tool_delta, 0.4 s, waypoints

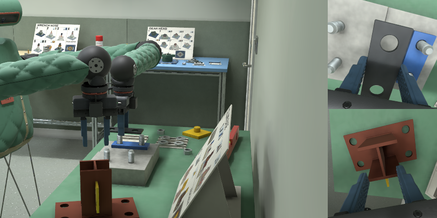R -174 395 1212, 0 100 0, 98 0 20, 44. L -130 465 1555, 0 100 0, 15 0 99, 47. Camera 602, 0 24 97, 100 -2 0

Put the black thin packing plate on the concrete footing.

R500500500 L493404509500500500490
